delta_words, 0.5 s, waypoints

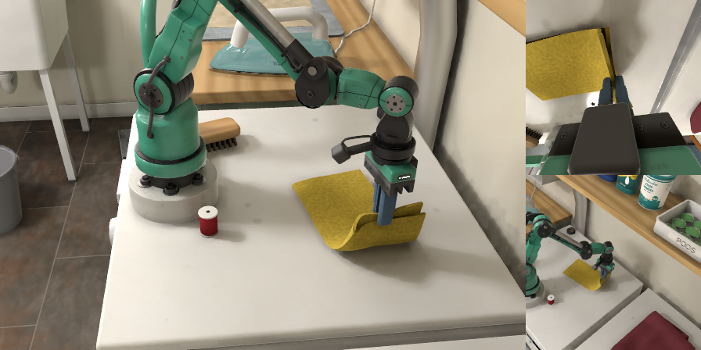R 171 498 625, 1 100 -2, 29 -3 -96, 5. Camera 1428, 1 57 82, 100 -1 0

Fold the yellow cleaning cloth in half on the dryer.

R left 3 up 10 away 10 tipnear 2 tipright 1 close 1
